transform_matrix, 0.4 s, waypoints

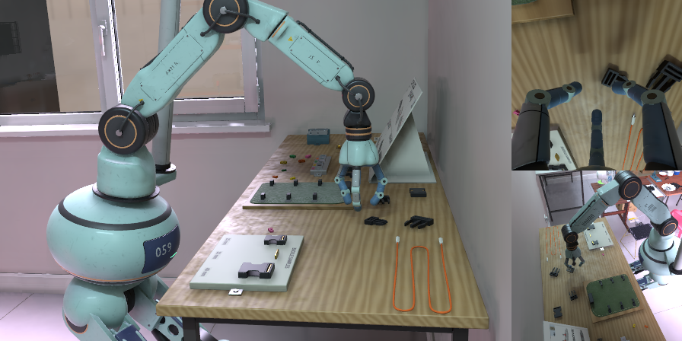R 488 168 57, 0 0 -100, 95 -32 0, 52, tips 0 -34 147, 30 17 146, -29 17 146. Base. Camera 961 -1192 482, -47 85 -23, 88 47 -5
matrix: 0.323 0.946 0.002 0.488 0.946 -0.323 -0.003 0.168 -0.002 0.003 -1.000 0.057; gripper: 0.052; thumb: 0.000 -0.034 0.147; index: 0.030 0.017 0.146; middle: -0.029 0.017 0.146
base: 0.000 0.000 0.000

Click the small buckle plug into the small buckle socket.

matrix: 0.208 0.978 -0.002 0.498 0.978 -0.208 0.004 0.187 0.003 -0.003 -1.000 0.030; index: 0.029 0.017 0.147; middle: -0.030 0.017 0.147
